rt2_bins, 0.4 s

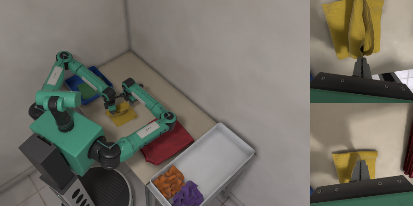R 557 -12 95, -1 -1 -100, -28 -96 1, 2. L 428 56 87, 0 0 -100, -62 -78 0, 2. Base. Camera -297 -754 1543, 52 33 -79, 53 -85 0

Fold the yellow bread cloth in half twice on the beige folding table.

0 128 126 125 128 128 128 254 127 126 126 128 128 126 255 128 128 128
